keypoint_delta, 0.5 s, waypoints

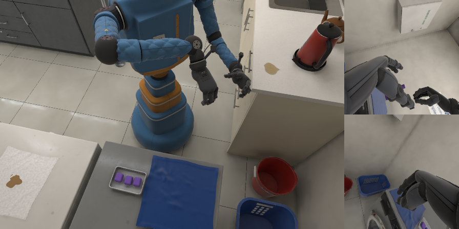R 143 745 542, 7 99 -11, 40 -13 -91, 4, tips 16 36 123, 24 58 125, 6 56 125, -13 57 121. L 287 799 670, -65 -46 -60, -67 -1 74, 89, tips 17 6 124, 28 -99 125, 6 -100 125, -17 -100 121. Camera 1888, -1 85 53, 100 1 0

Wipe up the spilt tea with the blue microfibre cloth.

R448531448497502528483501489t501493501i500507500m500508500r500508500 L500500500497500503503500497t500500500i500500500m500499500r500500500
